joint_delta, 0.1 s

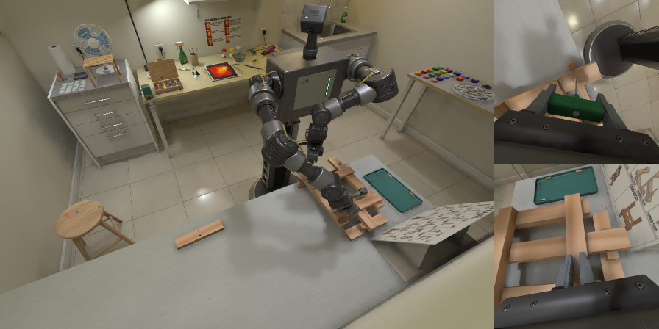R joints 87 20 -120 74 -23 28 -117, 596 -51 105, -5 65 -76, 100 9 1, 12. L joints 107 -23 -112 101 -59 10 -93, 339 -113 162, 1 1 -100, -80 60 0, 75. Torso joints 787. Base. Camera 921 -689 975, -64 26 -73, 40 92 -2

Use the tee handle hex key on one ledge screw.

R495495497492499502499500 L507497486505519495192490 T499 B500500500
